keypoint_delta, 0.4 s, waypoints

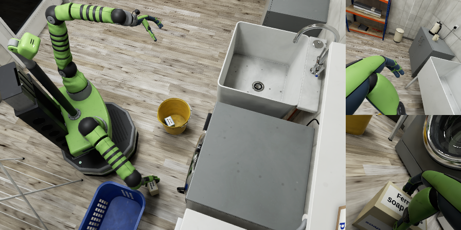R -271 2096 416, 10 99 -11, 93 -6 35, 71, tips 15 -4 148, 23 82 144, 6 82 144. L -142 1151 1085, 69 67 -29, -18 -23 -96, 118, tips 15 27 141, 23 -110 144, 6 -110 144. Camera 2249, -4 90 43, 100 5 0

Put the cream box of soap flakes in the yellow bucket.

R527448547511498505487500496t501526502i498476494m500486496 L500500500500500500500500500
